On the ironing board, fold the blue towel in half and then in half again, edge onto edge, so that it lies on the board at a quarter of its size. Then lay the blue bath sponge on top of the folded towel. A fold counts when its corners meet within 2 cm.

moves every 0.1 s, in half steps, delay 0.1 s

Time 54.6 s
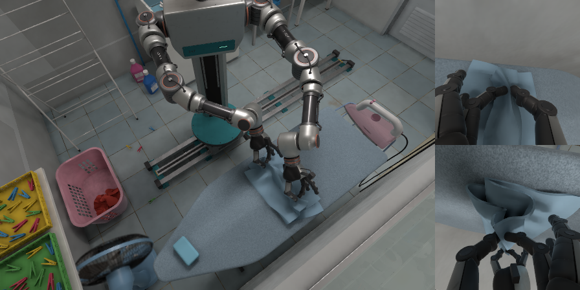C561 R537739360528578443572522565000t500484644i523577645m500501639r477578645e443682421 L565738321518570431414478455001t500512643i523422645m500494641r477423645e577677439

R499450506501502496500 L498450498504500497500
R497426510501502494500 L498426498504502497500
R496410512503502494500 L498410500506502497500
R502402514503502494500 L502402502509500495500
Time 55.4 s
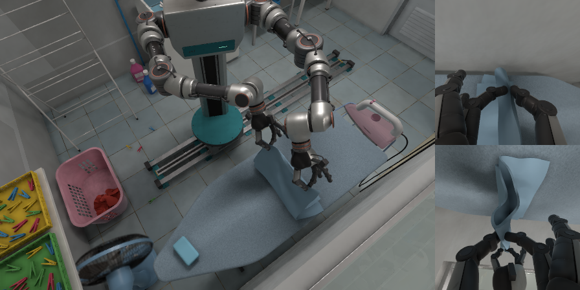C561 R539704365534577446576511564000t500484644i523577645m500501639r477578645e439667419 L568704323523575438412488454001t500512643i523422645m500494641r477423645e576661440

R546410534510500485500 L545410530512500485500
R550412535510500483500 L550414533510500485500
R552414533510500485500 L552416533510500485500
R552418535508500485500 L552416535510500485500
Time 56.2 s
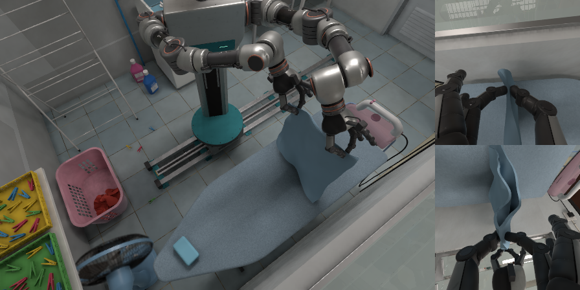C561 R560668380550575457576486563000t500484644i523577645m500501639r477578645e455651429 L589667337539576449412514454001t500512643i523422645m500493642r477423645e579641447

R513478508501500494500 L513480508502500496500
R506492503 L508490503
R502498500 L502498500500500498500
hold
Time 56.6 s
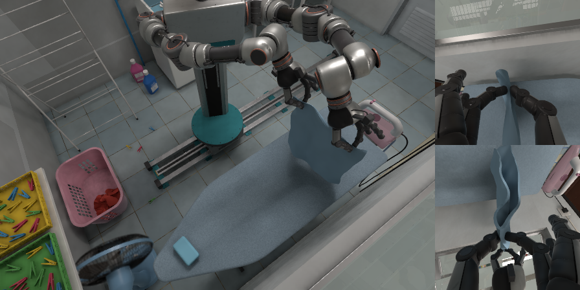C561 R563664382552574458576483563000t500484644i523577645m500501639r477578645e458648431 L591663339541576450413517454001t500512643i523422645m500493642r477423645e579638448

hold
hold
hold
hold
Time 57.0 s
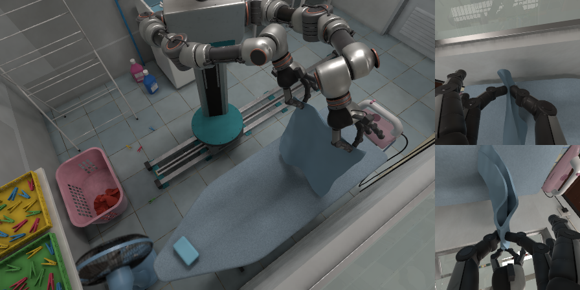C561 R563664382552574458575483563000t500484644i523577645m500501639r477578645e458648431 L591663339541576450413517454001t500512643i523422645m500493642r477423645e579638448

hold
hold
hold
hold
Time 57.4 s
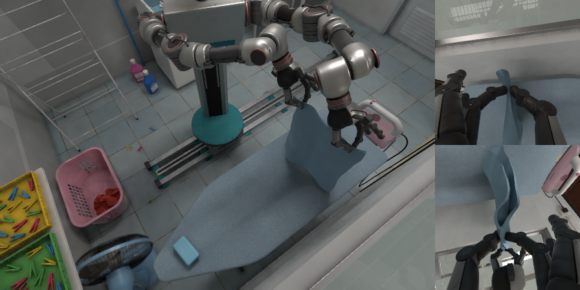C561 R563664382552574458575483563000t500484644i523577645m500501639r477578645e458648431 L591663339541576450413517454001t500512643i523422645m500493642r477423645e579638448

R493506495500500502500 L492506497500500502500
R483516490498500504500 L483516490498500504500
R470528480495500507500 L472528480495500507500
R459538473495500509500 L461540473494500511500
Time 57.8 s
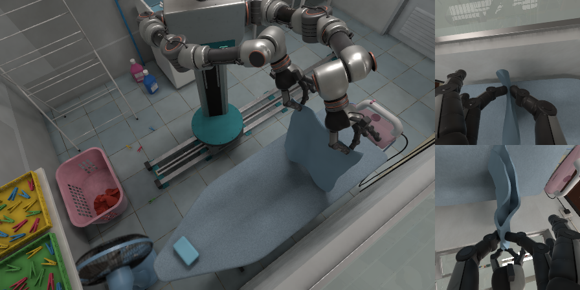C561 R561665381551574457576485564000t500484644i523577645m500501639r477578645e457649430 L590665338540576449413516454001t500512643i523422645m500493642r477423645e578639447

R452548468493500511500 L454550468492498513500
R448556465492500515500 L448556463490500513500
R448560465490500517500 L448560465490500517500
R450562467488500517500 L450562467488500519500
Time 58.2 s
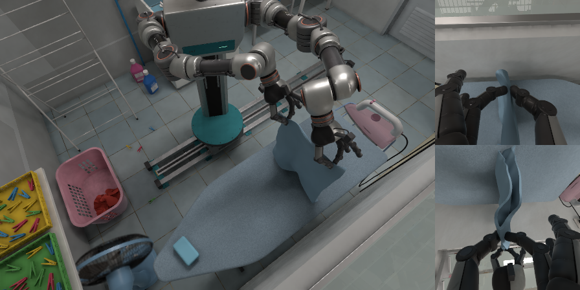C561 R549677373543576452577497564000t500484644i523577645m500501639r477578645e449653424 L578677330532577445412503453001t500512643i523422645m500494642r477423645e575645443

R452564468488500519500 L452566468486500518500
R453566470487500521500 L453568470486500518500
R453568470487500521500 L455568470486500518500
R453566470488500519500 L453568470485500520500
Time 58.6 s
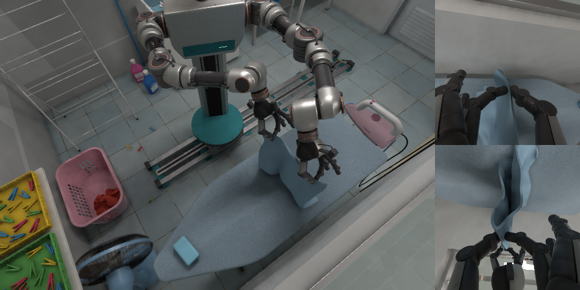C561 R539692365532576444576515564000t500484644i523577645m500501639r477578645e441658420 L567692322522575437413486453001t500512643i523422645m500494642r477423645e573654440

R453566470488500519500 L453568470485502520500
R455568470488500519500 L453568470486502518500
R459572473485500520500 L459572473486500518500
R463576477488500519500m500473483 L465576475486500518500
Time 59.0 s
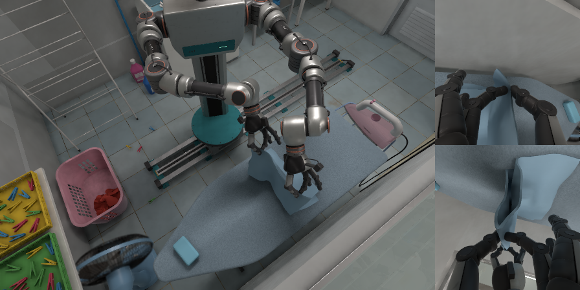C561 R528707358522574436572531562000t500484644i523577645m500501639r477578645e436663418 L557707315511570429416469456001t500512643i523422645m500494641r477423645e571664437

R472580482495502507500 L474582483493500509500
R481584490504502497500 L481586490502500496500
R489584494507500493500 L489584493507500491500
R496580498507500491500 L494580497507500491500
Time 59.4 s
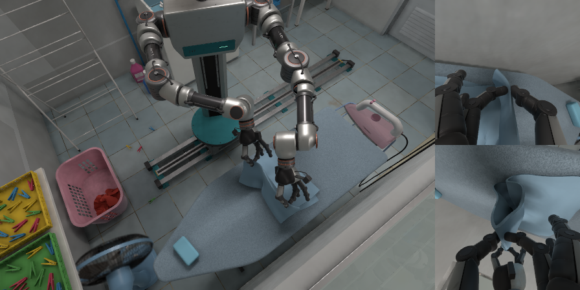C561 R523723355518573434571536560000t500483644i523577645m500501639r477578645e433672417 L552723312508568427418464457001t500512643i523422645m500494641r477423645e565676435

R500566500507500493500 L500566500507500493500
R500548502505500495500 L504548501505500495500
R500526502 L502526502
L498506502500500498500
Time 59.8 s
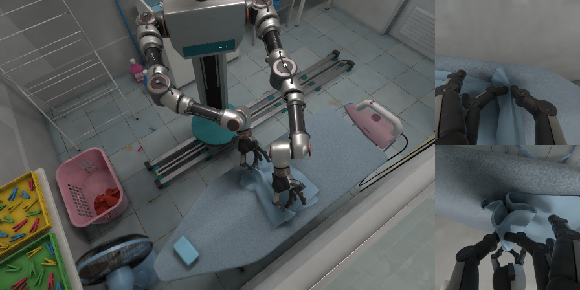C561 R523739355522575438573529562000t500484644i523577645m500501639r477578645e432681417 L552739312512572431415471455001t500512643i523422645m500494641r477423645e555683433

hold
hold
hold
B500499500
B504492500
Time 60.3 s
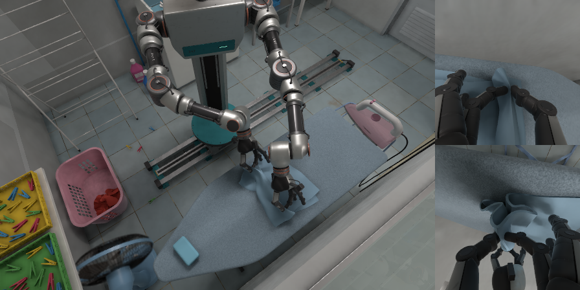C561 R523739355522575438573529562000t500484644i523577645m500501639r477578645e432681417 L551739312512571431415471455001t500512643i523422645m500494641r477423645e555684433

B510479500
B516466500
B522457500
B524452500
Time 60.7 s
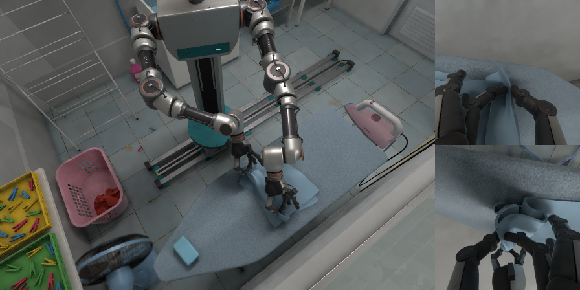C561 R513739349522575438573529562000t500484644i523577645m500501639r477578645e424681412 L542739306512571431415471455001t500512643i523422645m500494641r477423645e547684428

B522454500
B519461500
B514473500
B506487500
